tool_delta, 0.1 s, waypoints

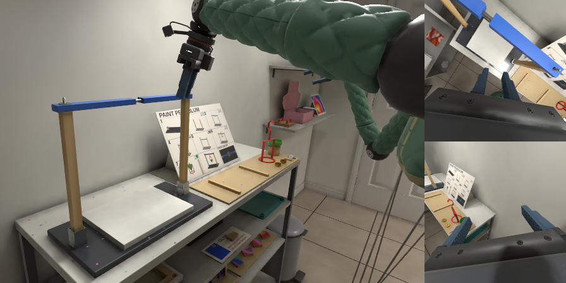R 548 57 1548, -94 34 -2, -15 -36 92, 110. L -71 85 725, -28 96 4, 25 3 97, 30. Base. Camera 465, 2 28 96, 100 -6 0

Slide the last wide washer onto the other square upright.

R500500500500500500500 L467539500498501491500 B500500500
